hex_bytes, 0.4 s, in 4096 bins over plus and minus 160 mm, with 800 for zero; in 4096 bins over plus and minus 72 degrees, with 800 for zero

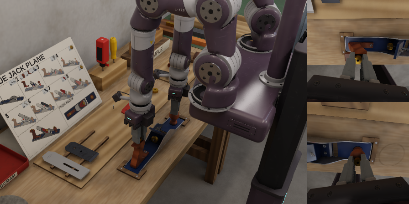R 131 912 1198, 0 100 0, 26 0 97, 17. L -3 863 972, 0 100 0, 66 0 75, 17. Base. Camera 1836, 3 59 81, 100 -5 0

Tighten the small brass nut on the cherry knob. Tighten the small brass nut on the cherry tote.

7FF7FF8007FB808B7CE057FF800800800808B7BE05800800800
